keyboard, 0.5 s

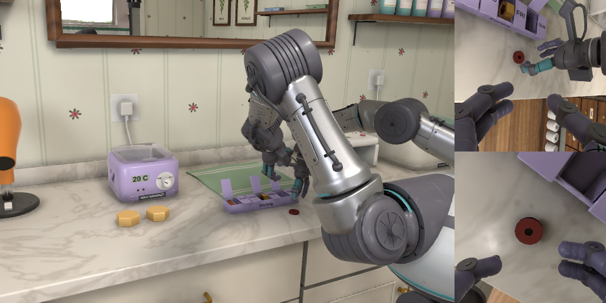R 183 389 981, -9 100 -5, 42 8 90, 36, tips 0 -24 84, 8 23 85, -8 23 85. L 125 281 887, 33 70 64, 68 -64 35, 24, tips 0 18 96, 8 -17 96, -8 -17 97. Camera 1224, 1 27 96, 100 -3 0

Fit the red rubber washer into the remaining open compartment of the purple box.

R> a3 f18 i2 e7 l4
